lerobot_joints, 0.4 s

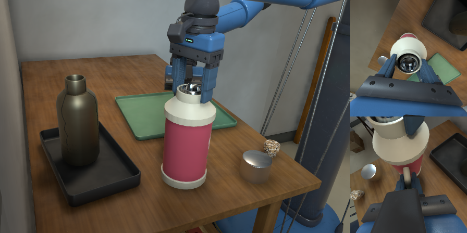R joints -4 9 70 43 -57 -71, 561 -57 120, 38 60 -71, 84 -54 0, 18. L joints -22 36 58 0 -94 -145, 603 9 218, 0 0 -100, 23 -97 0, 62. Torso joints 845. Base. Camera 1001 454 461, -56 -69 -46, -80 60 7
{"right_j1.pos": -3.7, "right_j2.pos": 8.9, "right_j3.pos": 69.8, "right_j4.pos": 43.0, "right_j5.pos": -56.8, "right_j6.pos": -71.0, "right_grip.pos": 19, "left_j1.pos": -21.5, "left_j2.pos": 36.0, "left_j3.pos": 57.8, "left_j4.pos": 0.0, "left_j5.pos": -93.8, "left_j6.pos": -145.0, "left_grip.pos": 66, "t1.pos": 845.0, "forward.pos": 0.0, "left.pos": 0.0, "turn_left.pos": 0.0}

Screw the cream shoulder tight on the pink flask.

{"right_j1.pos": -3.7, "right_j2.pos": 9.0, "right_j3.pos": 69.6, "right_j4.pos": 43.1, "right_j5.pos": -56.8, "right_j6.pos": -70.9, "right_grip.pos": 0, "left_j1.pos": -21.6, "left_j2.pos": 35.9, "left_j3.pos": 57.9, "left_j4.pos": 0.0, "left_j5.pos": -93.8, "left_j6.pos": -166.7, "left_grip.pos": 81, "t1.pos": 845.0, "forward.pos": -0.1, "left.pos": 0.0, "turn_left.pos": 0.0}
